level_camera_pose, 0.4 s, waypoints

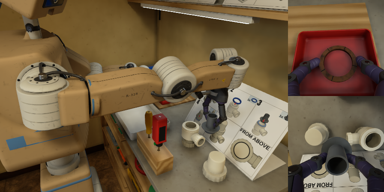R 245 432 617, 0 100 0, -33 0 94, 28, tips 0 -21 145, 0 23 146. L 123 597 1124, 58 77 27, 41 1 -91, 64, tips 0 44 146, 0 -36 146. Base. Camera 624, -1 47 88, 100 1 0
R561608404500600500467500594028t500500500i500500500 L531649531558577527541501409064t500500500i500500500 B500500500

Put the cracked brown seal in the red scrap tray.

R561608404499600500467500594013t500528487i500459477 L531650531557578526541500409083t500508500i500487500
